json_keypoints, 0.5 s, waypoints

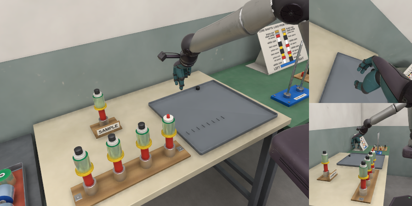R 519 340 168, 1 0 -100, 100 -5 1, 29, tips 15 25 124, 24 69 125, 7 69 125, -10 40 66, -21 39 60. Base. Camera -308 597 628, 83 -14 -53, -21 -97 -7
{"arm": {"points": [517.9, 339.1, 288.2, 494.2, 340.9, 168.1, 543.0, 338.4, 168.3], "thumb": [15.1, 25.0, 123.9], "index": [23.7, 69.2, 125.0], "middle": [6.5, 68.6, 125.5], "ring": [-9.8, 39.8, 65.8], "little": [-21.4, 39.2, 59.8]}, "base": [0.0, 0.0, 0.000]}

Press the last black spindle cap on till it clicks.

{"arm": {"points": [630.3, 250.0, 263.7, 611.3, 265.2, 143.6, 649.4, 234.5, 143.7], "thumb": [14.4, 24.6, 123.9], "index": [23.7, 70.1, 125.1], "middle": [6.5, 68.5, 125.5], "ring": [-9.8, 39.9, 66.0], "little": [-20.7, 39.1, 59.5]}}
